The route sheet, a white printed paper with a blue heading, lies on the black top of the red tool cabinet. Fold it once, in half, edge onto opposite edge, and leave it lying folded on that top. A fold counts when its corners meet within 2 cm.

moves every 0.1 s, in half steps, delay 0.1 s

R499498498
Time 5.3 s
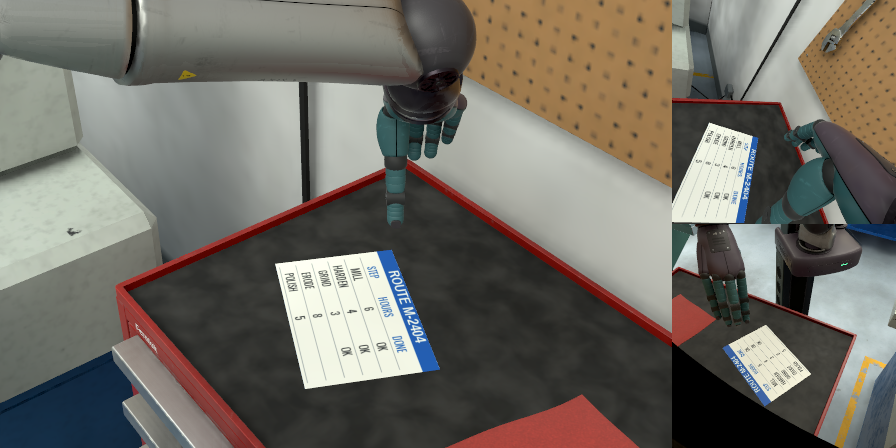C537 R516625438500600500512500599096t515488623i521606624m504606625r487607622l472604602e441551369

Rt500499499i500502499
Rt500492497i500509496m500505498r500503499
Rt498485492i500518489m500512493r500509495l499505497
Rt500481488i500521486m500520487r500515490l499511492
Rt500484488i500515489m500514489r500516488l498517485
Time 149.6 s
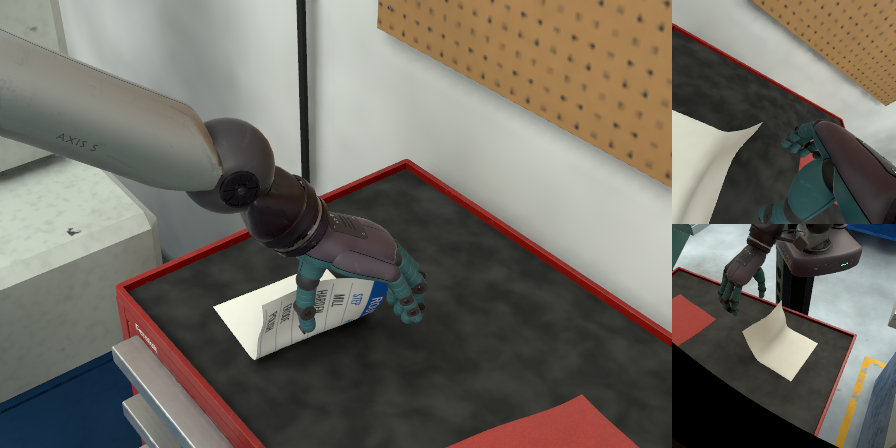C537 R504648418502600501594497535078t515500624i521593626m504593626r488594622l472595607e410549377

hold
hold
hold
hold
hold
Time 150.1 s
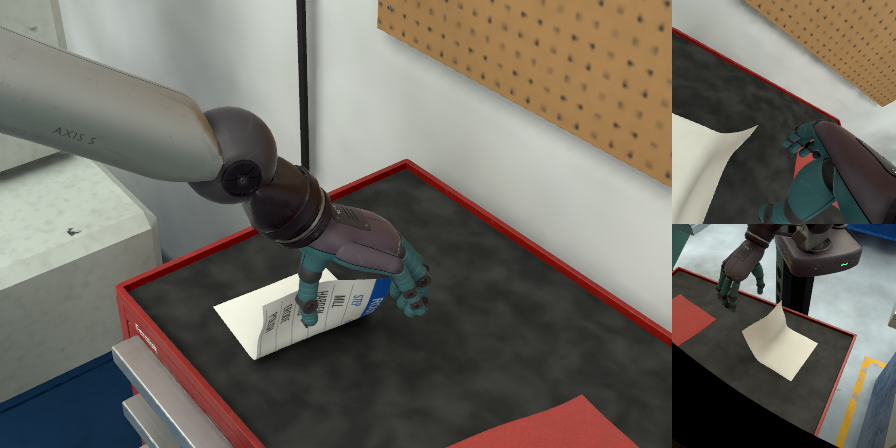C537 R505646417502600501594497535078t515500624i521593626m504593626r488594622l472595607e409549376

hold
R498498500
hold
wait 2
R487512511494492499500t500506500i500495500m500495500r500494500l501495502
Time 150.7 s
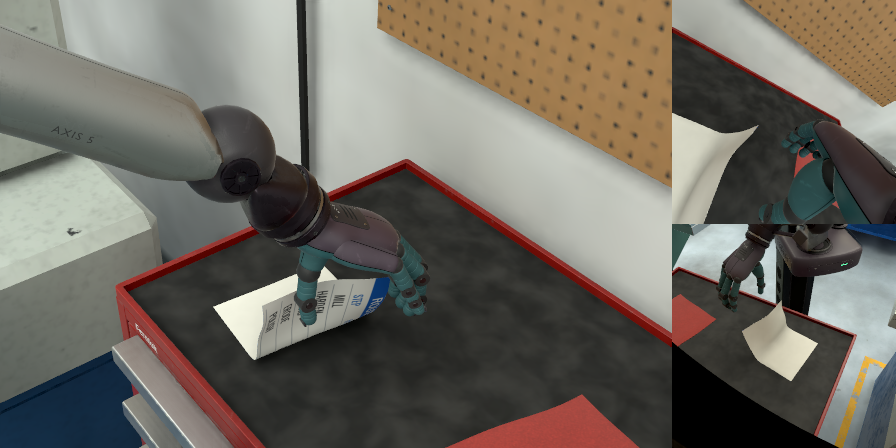C537 R505646417502600501594497535078t515500624i521593626m504593626r488594622l472595607e409549376

R476524523491486496500t500512500i500489500m500488500r500488500l501489502
R472534532485486492500t500512500i500489500r500488500l500489502
R478532532484492490500t500511500i500489500m500488500r500488500l500488500
R480528532484496490500t500511500i500489500m500489500r500490500l500490500
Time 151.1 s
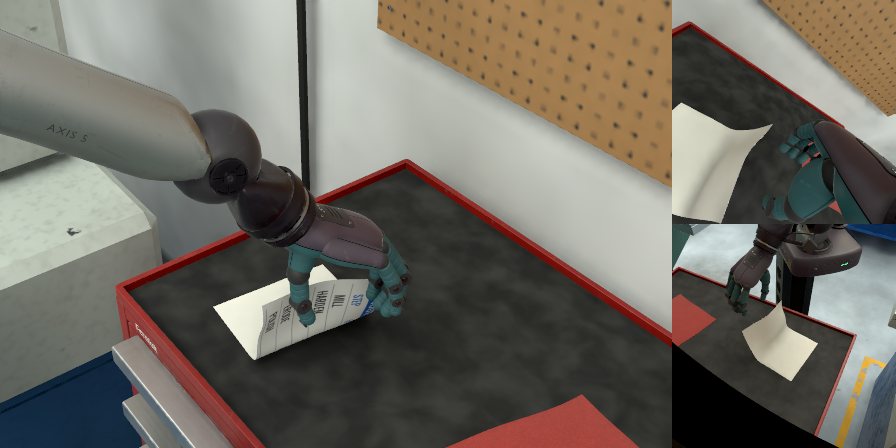C537 R501650421505600495591497541055t515512624i521582626m504582626r488582622l473583609e408550379

R479522534487498493500t500502500i500499500m500499500r500495500l500496500
R477514536491500494500t500507499i500496499m500498499r500497500l500497500
R474508539493500496500t500503500i500497500m500497500r500498500
R471508544t500499500i500499500m500499500
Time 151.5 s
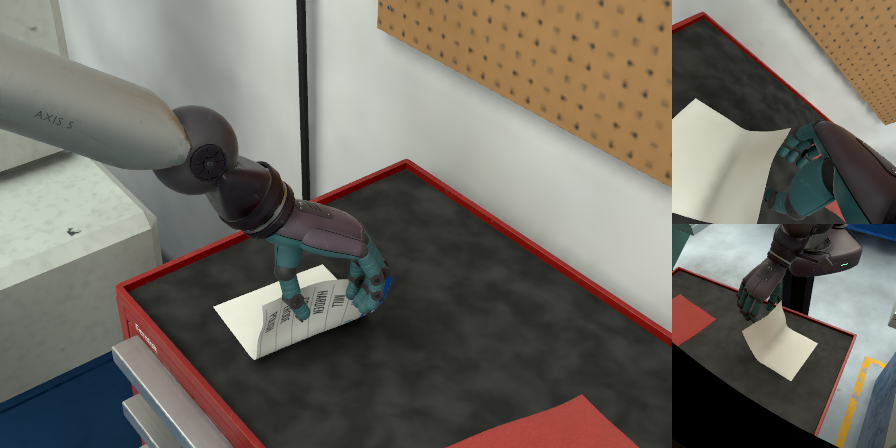C537 R498654427510599488591496542041t515520624i521575625m504576625r488574622l473576609e401555390

R470510548t500504500i500497500m500498500r500495500l500495500
R473516545t500499500i500499500r500499500l500499500
R476520540t500505499i500496499m500497499r500496500l500496500
R482526531t500510498i500494499m500496499r500497500l500497500
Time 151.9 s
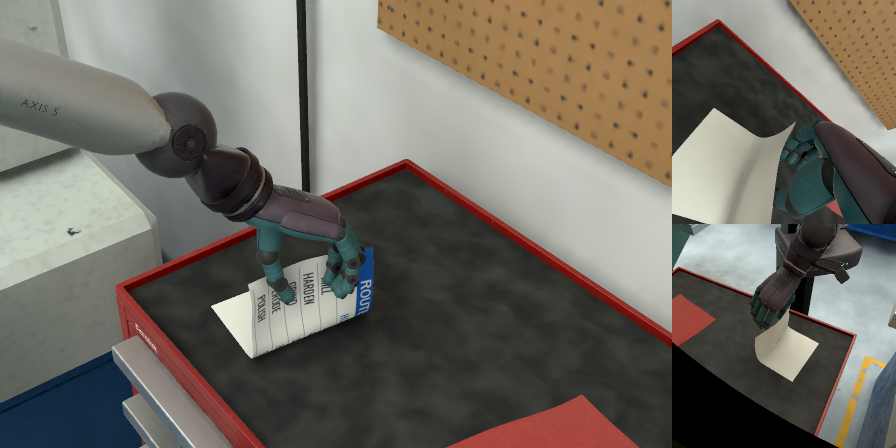C537 R493656435511598486590496542036t515521624i521572625m504573625r488571622l473572609e395560397

R487532521
R491536512t500505500i500497500r500498500l500498500
R495538505m500498500r500497500l500497500
R500536498t500498501r500497500
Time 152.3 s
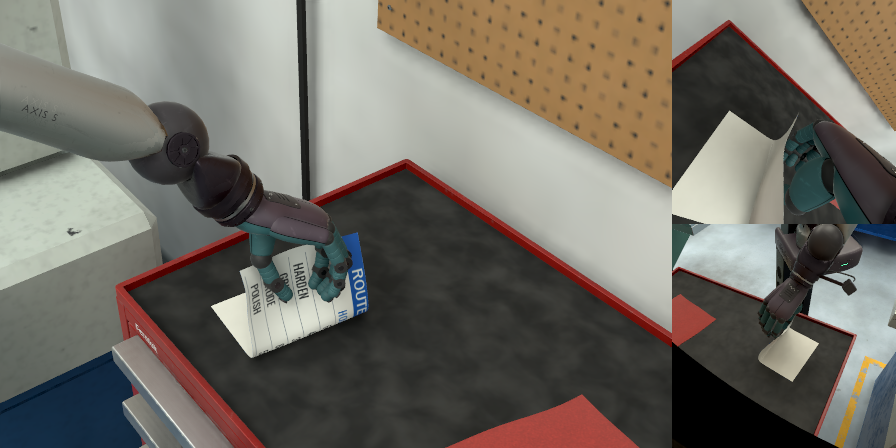C537 R490662439511598486590496542023t516530623i521567625m504570624r488567622l472569609e393563401

R503534495t499491501i500506501m500503501r500506500l500507500
R504530493
R504520493
hold
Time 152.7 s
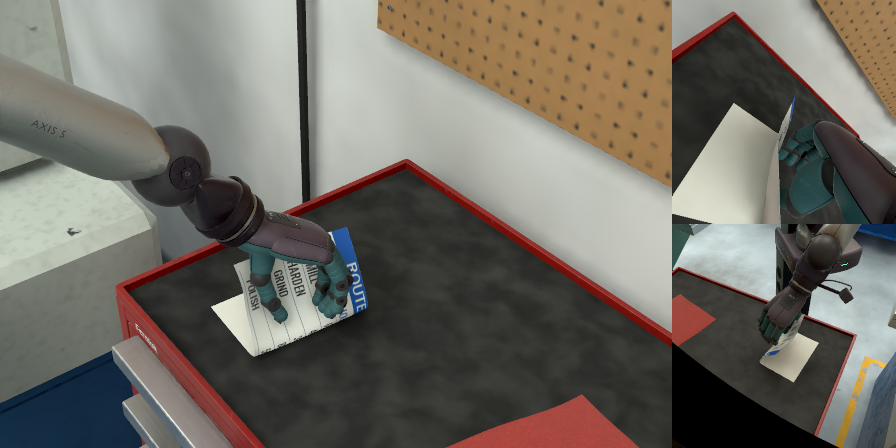C537 R490667439510598486590496542032t515524624i521571625m504571625r488571622l472573610e396564405

R501502496r500501500
hold
hold
hold
R503510495
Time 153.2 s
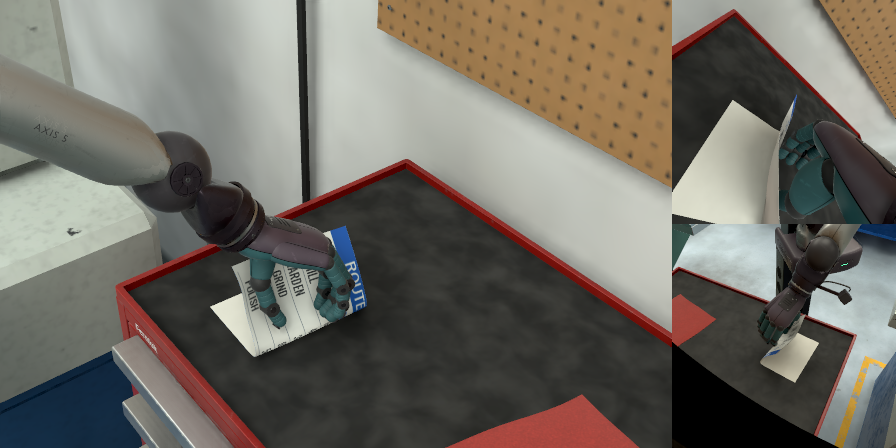C537 R490668439510598486590496542036t514521624i521572626m504572625r488573622l472575609e396564405

R506520491
R506520491
hold
hold
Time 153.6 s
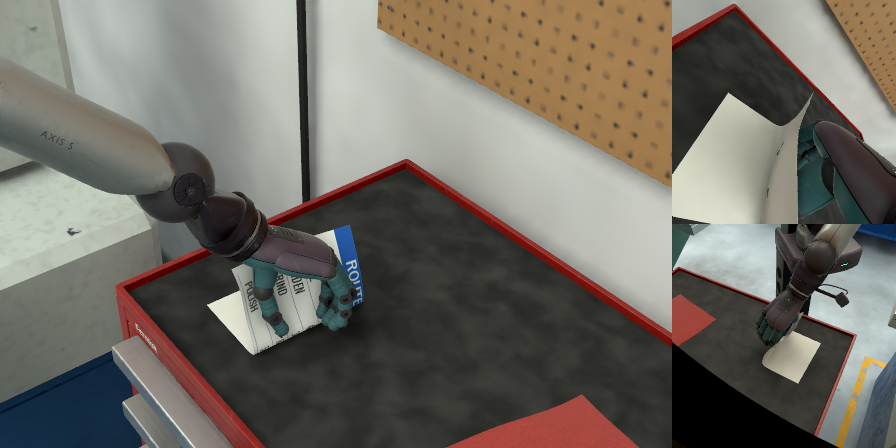C537 R491671438510598486590496542036t514521624i521572626m504572625r488573622l472575609e398565406

hold
hold
R503488495
R509476490500496498500
R509460488
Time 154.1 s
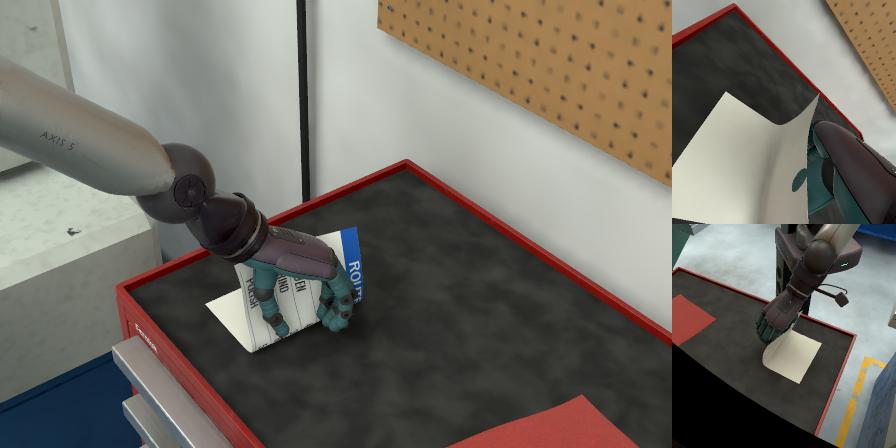C537 R491670438511598486590496543036t514521624i521572626m504572625r488573622l472575609e399564406

R507450489502494500500
R501446496500494500500
R500446500500494500500
R494456509500494500500
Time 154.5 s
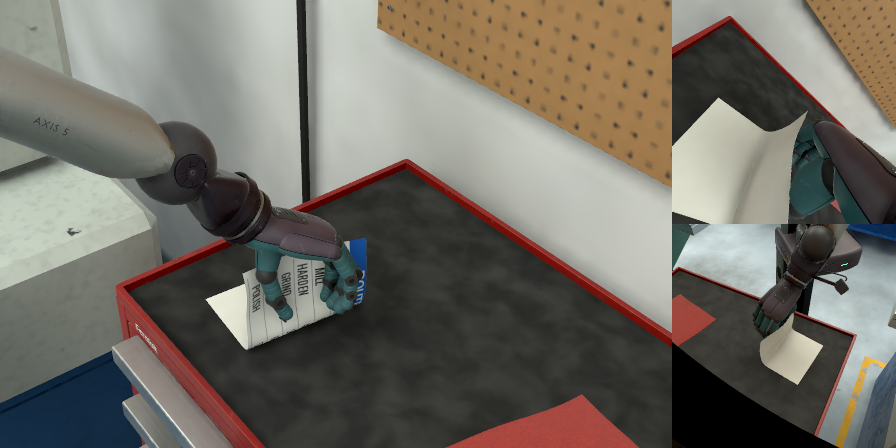C537 R492662436512599487589496546036t514521624i521572626m504572625r488573622l472575609e398560400

R488468514500494500500
R485486519500494500500
R482502522500494500500
R485516521
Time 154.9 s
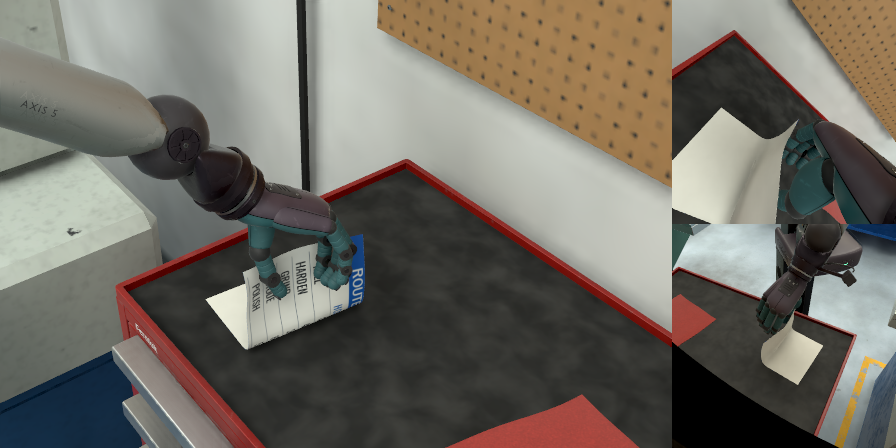C537 R490657439512598487587495549036t514521624i521572626m504572625r488573622l472575609e396559396

R488524518
R491526510
R495528505
R498526501
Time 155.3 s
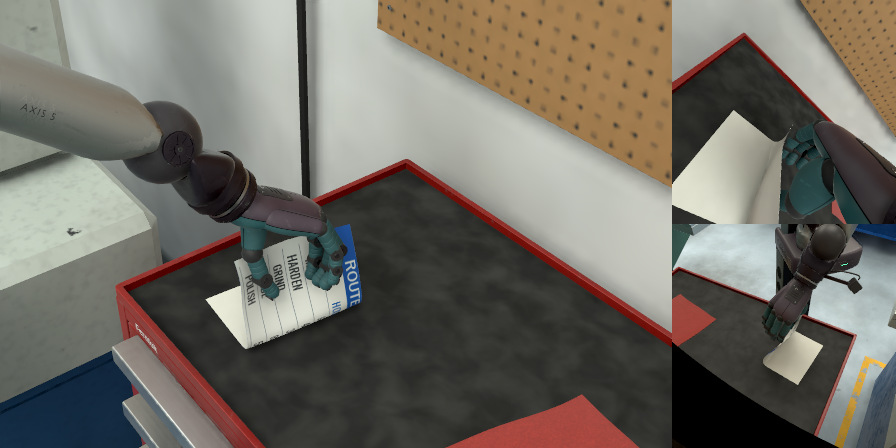C537 R488661443512598487587496550036t514521624i521572626m504572625r488573622l472575609e395561399

R500526498
R500524498
R500524498
R500516498
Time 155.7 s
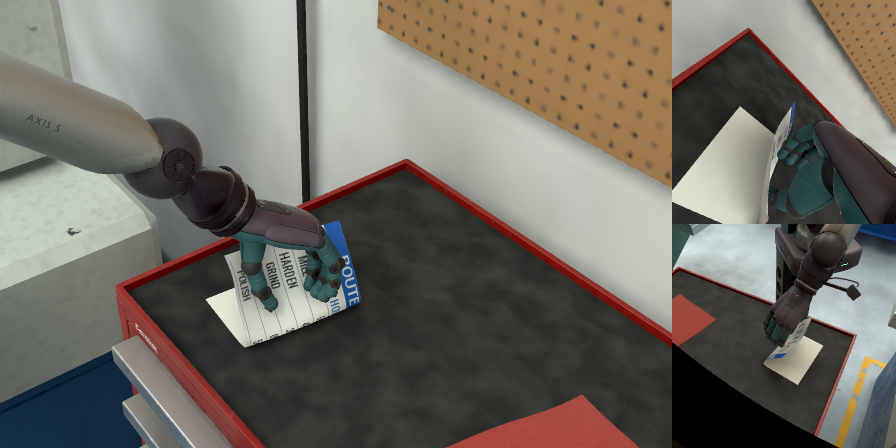C537 R488666443512598487587496550036t514521624i521572626m504572625r488573622l472575609e396562402

hold
hold
hold
hold
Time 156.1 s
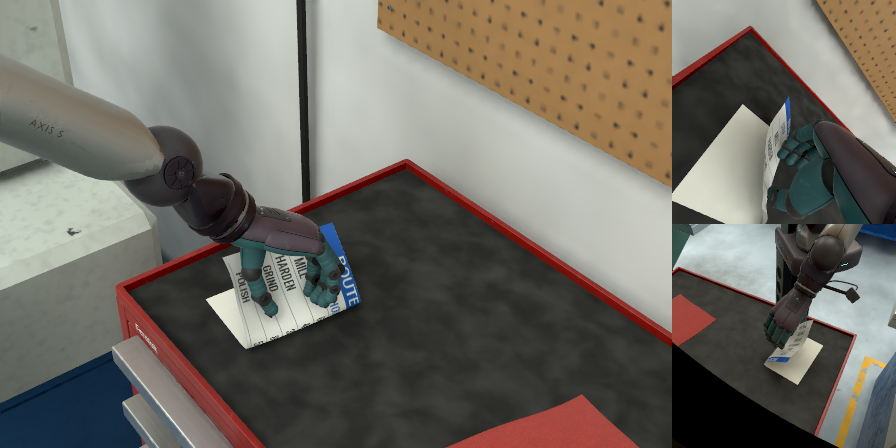C537 R488668443512598488587496550036t514521624i521572626m504572625r488573622l472575609e397563403

hold
hold
R503500497
hold
hold
R500498498
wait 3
R500506498500504500500
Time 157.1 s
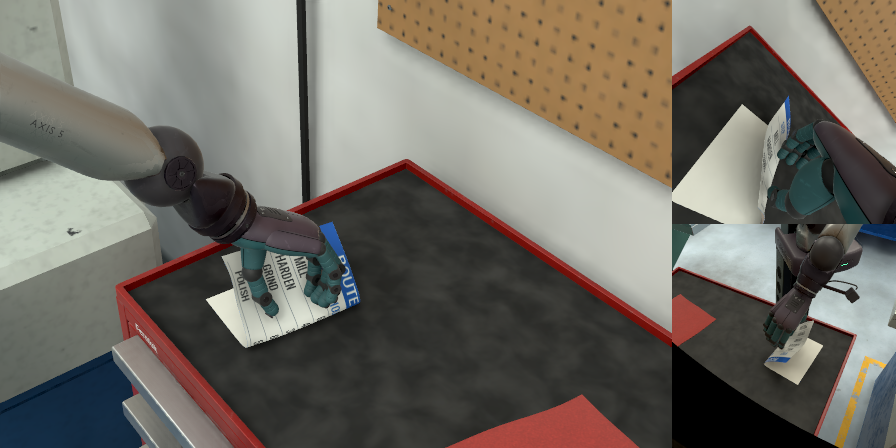C537 R488668443512598488587496550036t514521624i521572626m504572625r488573622l472575609e397563403

R500514498500506500500
R500520500500508500500
R500522498500510500500
R500520498500512500500
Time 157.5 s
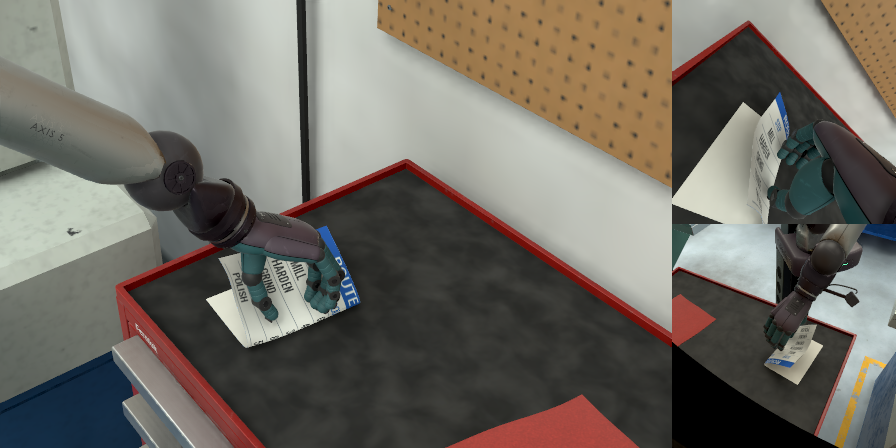C537 R488670443512598487588496547036t514521624i521572626m504572625r488573622l472575609e396564405

R499518498500512500500
R500514498502510500500
R500512498502508499500
R500512498
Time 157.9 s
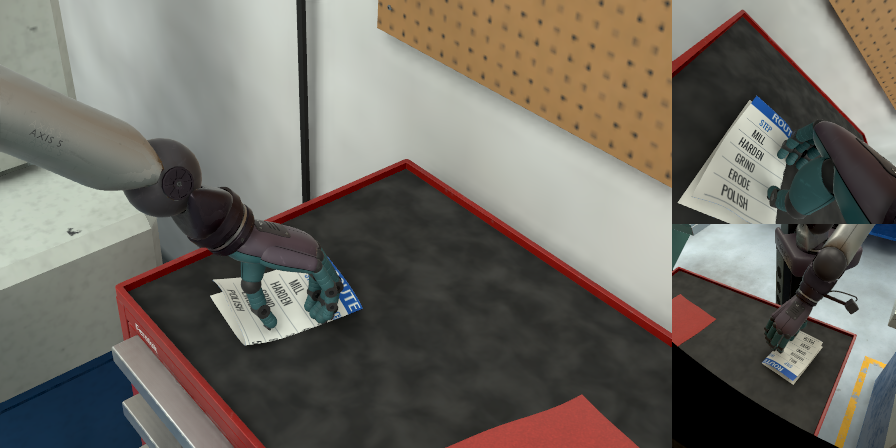C537 R488673443511599487591496541036t514521624i521572626m504572625r488573622l472575609e394568410

R500510498
R500508498t501500500
R501510496
hold
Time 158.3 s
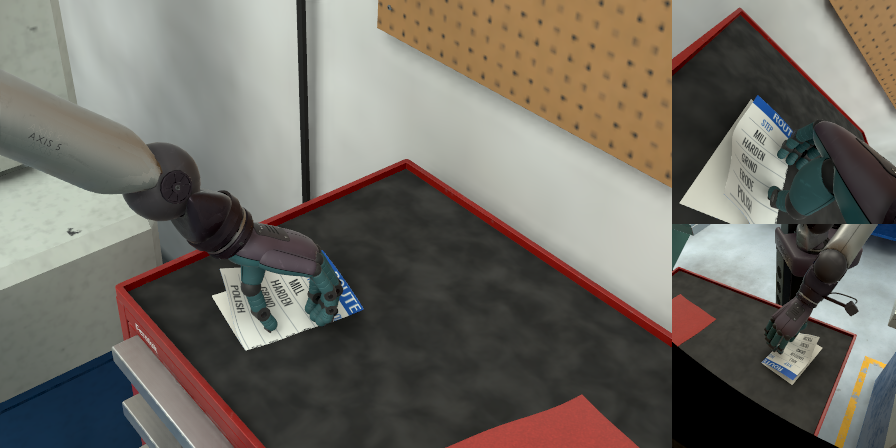C537 R488674443511599487592495539036t514521624i521572626m504572625r488573622l472575609e393570411

R501510496t502500501
hold
Rt503500501
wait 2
Rt504499501
hold
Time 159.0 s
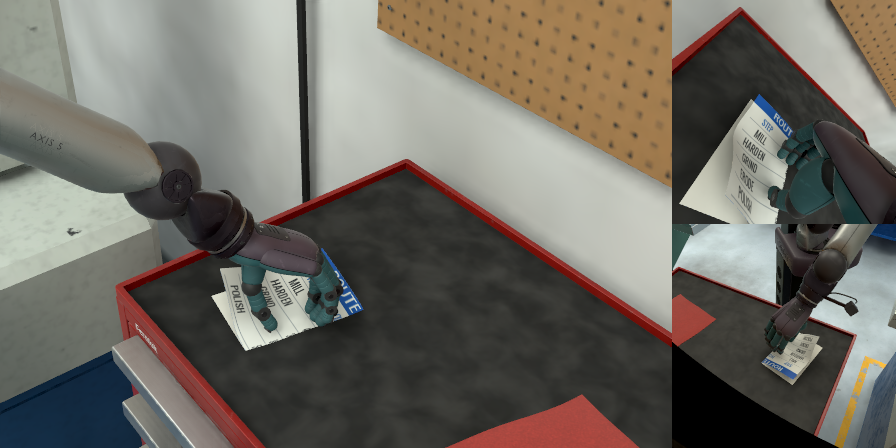C537 R488674443511599487592495539036t514522624i521573626m504572625r488573622l472575609e393570411

hold
R499510496504500493500t505499501
R497508495507500487500
R496508493509508481500
R498508491511516478500
R500508492508522483500t505499500
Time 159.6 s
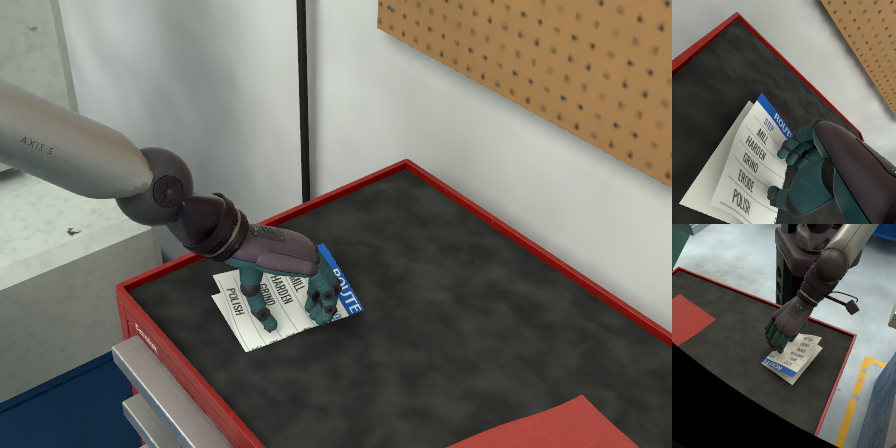C537 R488673443515598490592490538036t514522625i521573626m504572625r488573622l472575609e390571411

R502510492504524491500
R507512496498522501500
R509514498495518513500
R508516500491510519500t505498501
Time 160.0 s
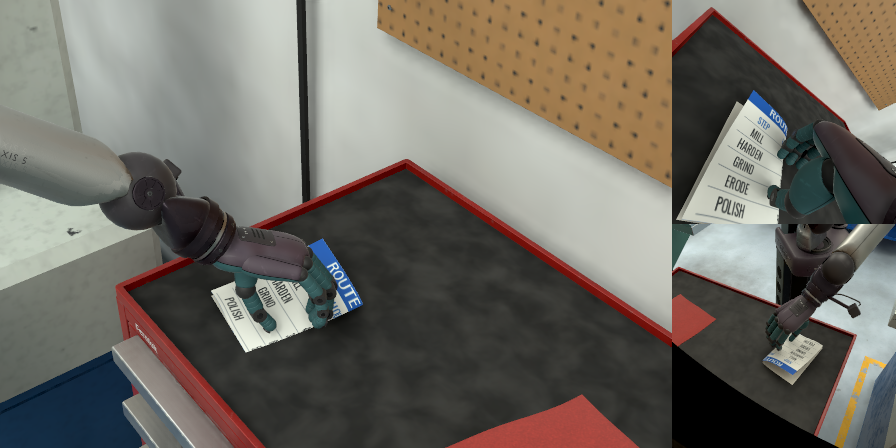C537 R487673442519598490595484526035t514522624i521573626m504572625r488573622l472575609e380581416

R508518500491504520500
R504518499492502517500t506499501
R502518499495502511500
R500516498497500505500
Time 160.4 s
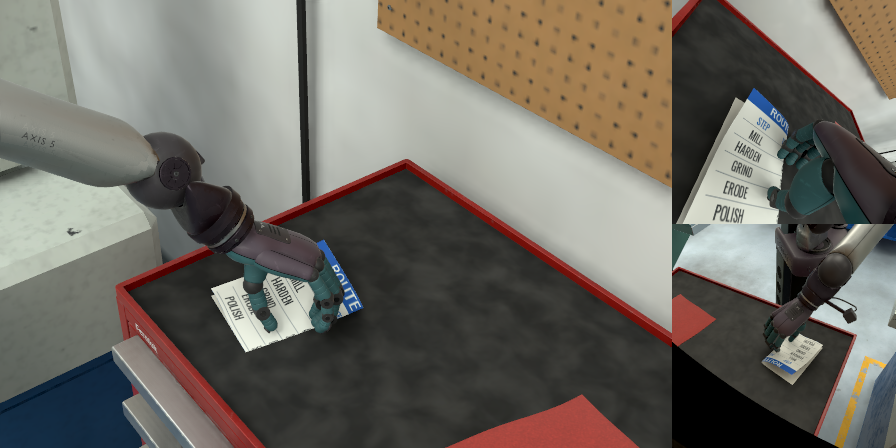C537 R488674442507599484598496522036t514521624i521573626m504572625r488573622l472575609e387578417

Rt507500500
hold
hold
hold
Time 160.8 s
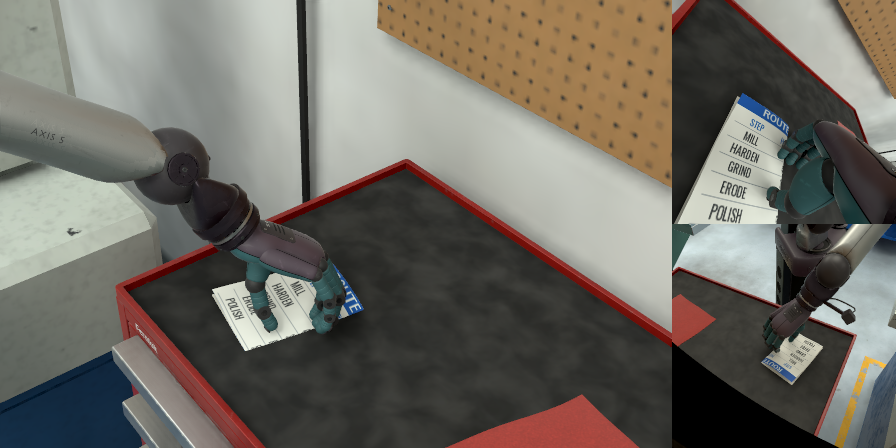C537 R489674442506598484597498522037t515520624i521572625m504572625r488573622l472575609e388578417

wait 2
R497518497500502500500t507501501
R497520497500500498500t507498501i500503501m500503500r500503500l500502500
R499520498500494498500
R500520498500488498500t507495500i501506500m500505500r500504500l500504500
R502520499500488500500t507494501i501507500m500503500
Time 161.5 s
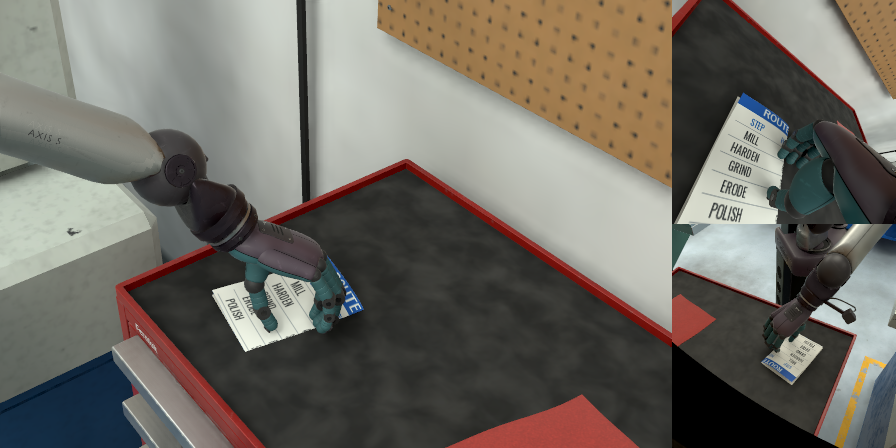C537 R488674442506599484597497522037t515521624i521573626m504574625r488574622l472576609e388578417

R504520499t507491501i501509500m500504500r500504500l500504500
R506520499498496500500t507490501i501509500l500504500
R506520499499496498500t506488501i500509500m500504500r500505500l500505500
R504520499t506488500i500508499
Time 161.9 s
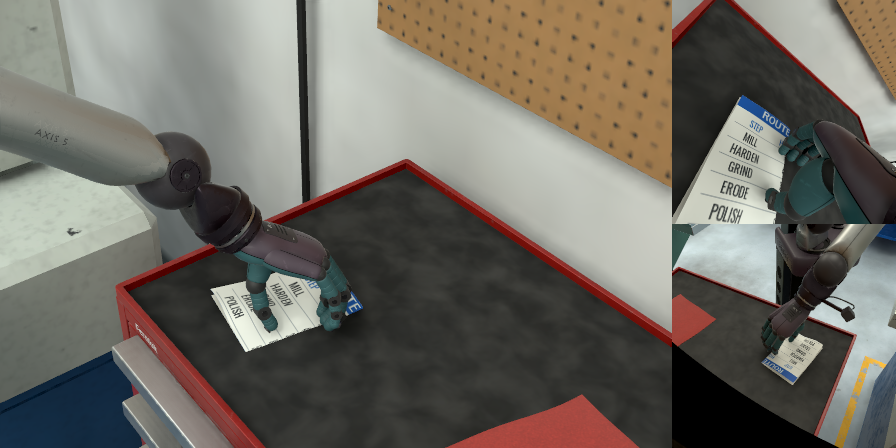C537 R489674442506599485596498528047t516517624i521580625m504579626r488579622l472581609e391575416

R504520499t506486500i500508499m500505500r500505500l500504500
R502520499500498498500t506486500i500501500
R502518499t506485500i500500501m500505500r500505500l500504500
R502518499500498498500t507485500
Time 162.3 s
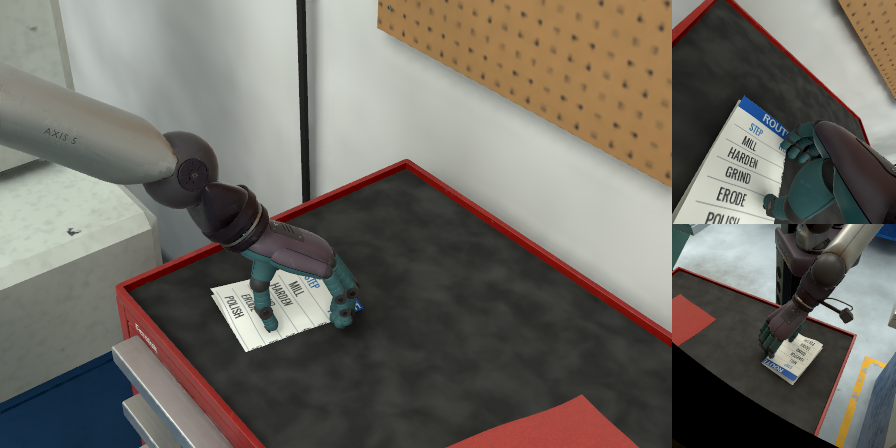C537 R491674443506599484596498529061t515511624i521589625m504584626r488585622l472587609e393574416

R500518498499498498500
Rt506488499i500501500
Ri500502500
Rt500501500i501500500r500493500l501494500
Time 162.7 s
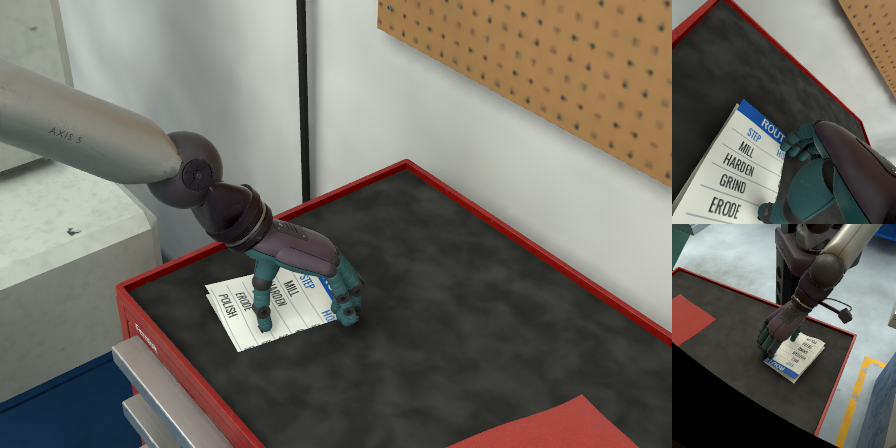C537 R492674443507599485595498531071t517501624i521586625m504587625r488588622l472590609e394574416

Rt498506501i500499500
Rt498507501
Ri501499500
hold
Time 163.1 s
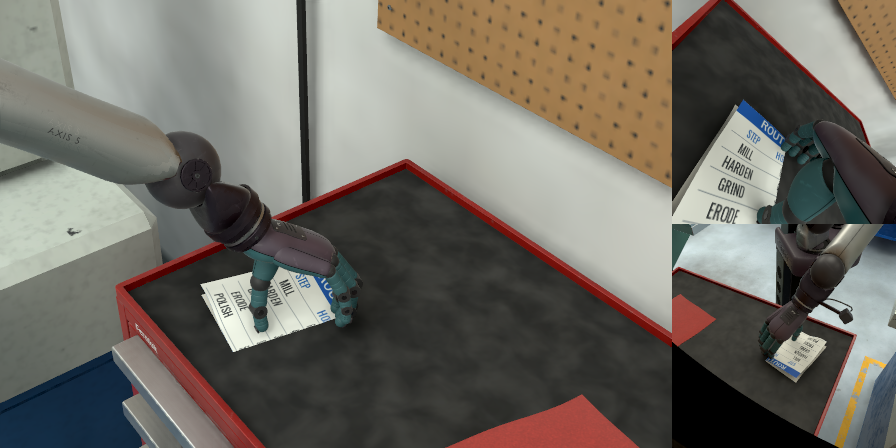C537 R491674444507599485595498530074t516498624i520587625m504587625r488581622l473583609e394574416

Rt499506501
R498516493500502500500t499505501i501500501m500501500r500503500l499503500
R494516492500504500500t499502501i501505501m500505500r500510500l499509499
Rt499500501i501508501m500508500r500514500l500511498
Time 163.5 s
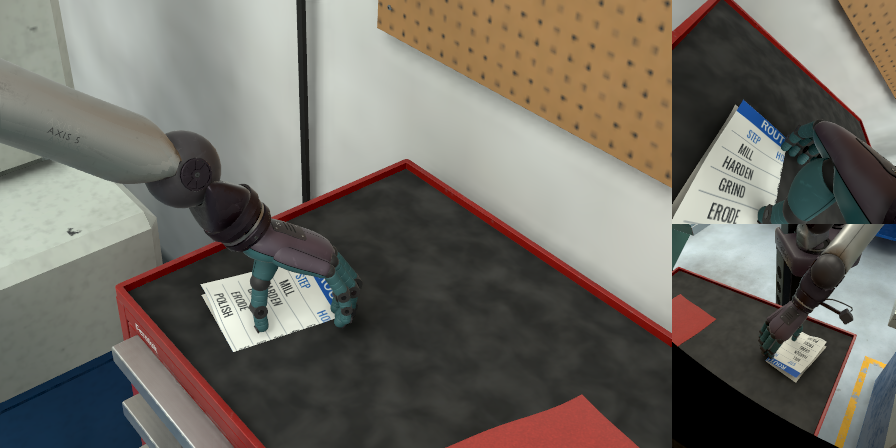C537 R491674444506599485596498529074t516498624i520587625m504588625r488583622l472586609e394574416

R499516494t500498500i501509500m500508500r500512500
R505518495498500501500t500495500i501511499m500506500r500508500l500506497
R507518496t501495499i501511498
Rt501496500i502510499
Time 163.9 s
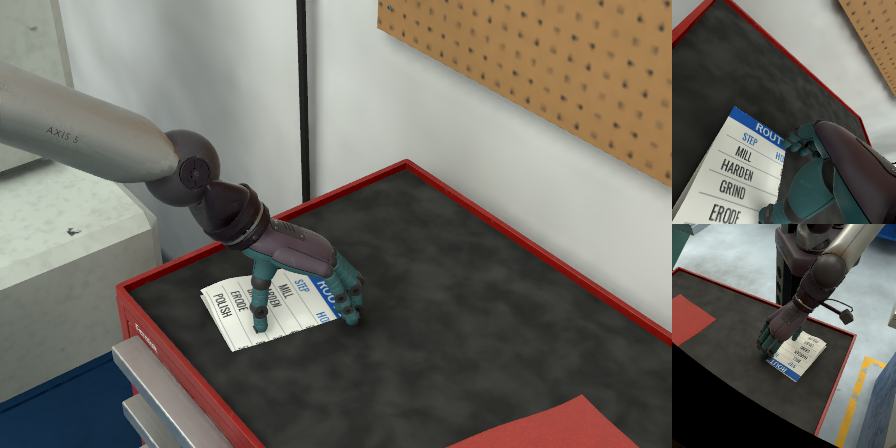C537 R491674444506599485596498528082t514498625i520593626m504597626r488598622l473595607e393575416

Ri501507499
Rt501497500
Rt501498500r500497500l500501500
Rt501499500i500502500r500495500l500499500
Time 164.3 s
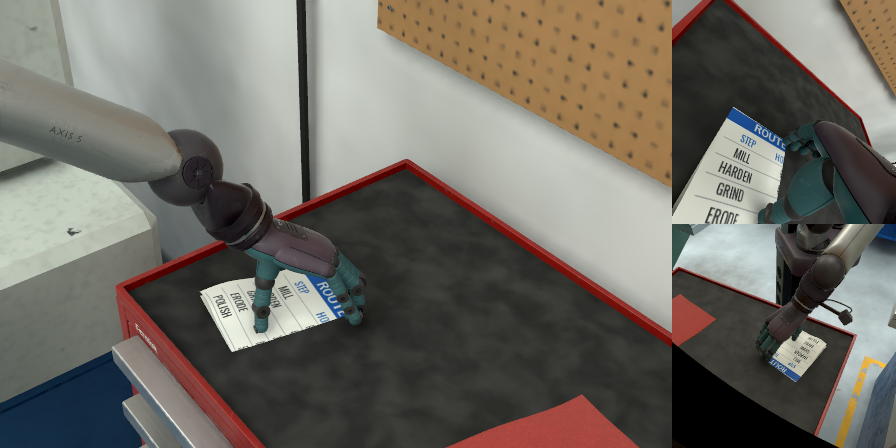C537 R492674444505599485596499528087t515496625i521599626m504598626r488598622l473595607e394575417

Ri500501500
hold
R499516494t501500500
R498512493499500496500l500501500
R498508493500500492500
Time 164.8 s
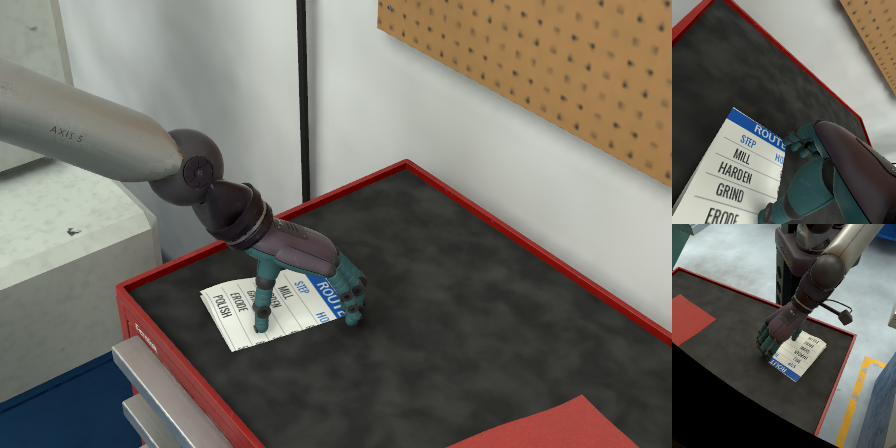C537 R492674444506599485596499528087t514496625i520598626m504598626r488594622l473594607e394575417

R496506493501500486500
R496502493504500482500
R494500492506498475500
R492498492509498469500
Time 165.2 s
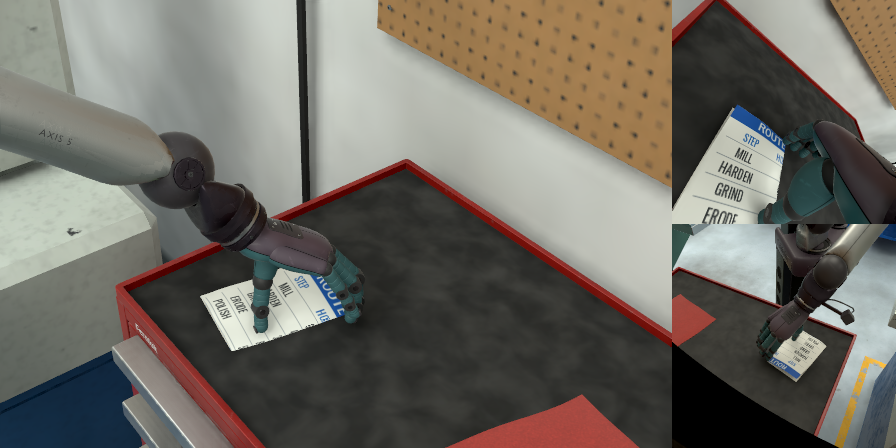C537 R491674444511598485596494528087t514496625i521599626m504598626r488594622l473595607e389577417

R490496491511500464500
R488496489513500462500
R488496489514500460500
R490498489513498464500
